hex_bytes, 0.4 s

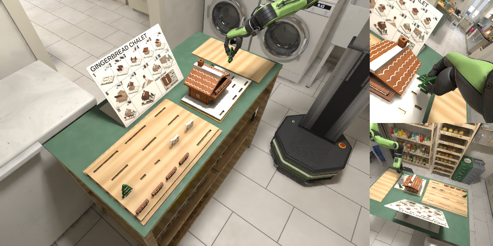R 211 645 927, -3 100 -4, -83 0 56, 3, tips 15 38 125, 24 57 125, 6 56 126, -10 43 56. Base. Camera 836, -1 78 62, 100 1 0

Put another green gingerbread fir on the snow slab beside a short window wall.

7F18CE9577D18BB79BFFF800800800800800800800800800800800800800800800
